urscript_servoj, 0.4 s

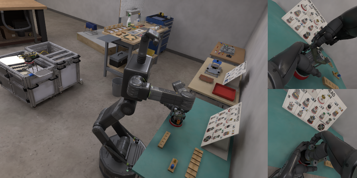R joints 89 1 -104 100 -123 99 -52, 407 52 945, 0 0 -100, 90 -44 0, 30, tips 15 24 124, 24 69 125, 6 70 125, -10 40 66, -22 39 60. L joints -9 22 -25 108 91 -15 10, 380 19 897, 16 -98 -9, -99 -16 0, 96, tips 15 12 123, 21 -104 125, 4 -106 125, -12 -107 122, -28 -104 102. Torso joints 347. Base. Camera 105 -1127 1840, -9 82 -56, 97 21 14
servoj([1.5547, 0.0142, -1.8209, 1.7535, -2.1511, 1.7265, -0.9111]) # right
rq_move(175) # right
set_thumb([0.015, 0.024, 0.124]) # right
set_index([0.024, 0.069, 0.125]) # right
set_middle([0.006, 0.070, 0.125]) # right
set_ring([-0.010, 0.040, 0.066]) # right
set_little([-0.022, 0.039, 0.060]) # right
servoj([-0.1593, 0.3758, -0.4306, 1.8823, 1.5952, -0.2694, 0.1771]) # left
rq_move(0) # left
set_thumb([0.015, 0.012, 0.123]) # left
set_index([0.021, -0.104, 0.125]) # left
set_middle([0.004, -0.106, 0.125]) # left
set_ring([-0.012, -0.107, 0.122]) # left
set_little([-0.028, -0.104, 0.102]) # left
set_torso([0.347])
set_base([0.000, 0.000, 0.0000])

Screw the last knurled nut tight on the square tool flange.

set_index([0.023, 0.069, 0.125]) # right
set_little([-0.021, 0.039, 0.059]) # right
servoj([-0.1612, 0.3727, -0.4285, 1.8804, 1.5994, -0.2714, 0.1699]) # left
rq_move(132) # left
set_thumb([0.020, -0.029, 0.127]) # left
set_index([0.023, -0.088, 0.129]) # left
set_middle([0.003, -0.087, 0.128]) # left
set_ring([-0.013, -0.119, 0.118]) # left
set_little([-0.031, -0.110, 0.098]) # left
set_base([0.000, 0.000, 0.0002])
